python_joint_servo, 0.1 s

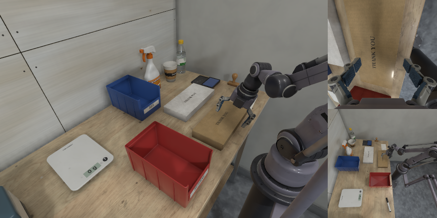R joints 42 -16 134 10 79 47, 225 -151 60, 26 0 -97, -97 0 -26, 106. Camera 61 436 552, 53 -59 -61, -77 -63 -6
arm.servo_j([0.742, -0.271, 2.345, 0.177, 1.376, 0.813])
arm.gripper.move(0.106)

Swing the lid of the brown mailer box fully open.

arm.servo_j([0.766, -0.134, 2.537, 0.215, 1.348, 0.772])
